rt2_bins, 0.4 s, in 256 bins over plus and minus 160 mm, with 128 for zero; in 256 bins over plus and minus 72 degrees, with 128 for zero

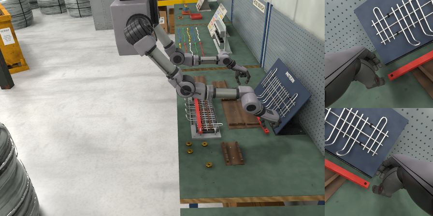R 674 -254 75, 12 14 -98, 99 5 13, 30, tips 15 25 124, 23 70 125, 5 69 125, -11 40 66, -27 38 59. L 647 258 74, 14 -13 -98, -99 -5 -13, 30, tips 15 -24 125, 22 -69 125, 5 -69 125, -11 -40 66, -27 -38 59. Base. Camera 214 -1454 955, -6 85 -52, 100 3 -7

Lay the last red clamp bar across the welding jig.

0 128 131 125 128 128 128 176 128 128 128 128 128 128 128 128 128 128 128 128 128 128 128 128 125 125 128 128 128 176 128 128 128 128 128 128 128 128 128 128 128 128 128 128 128 128 128 128
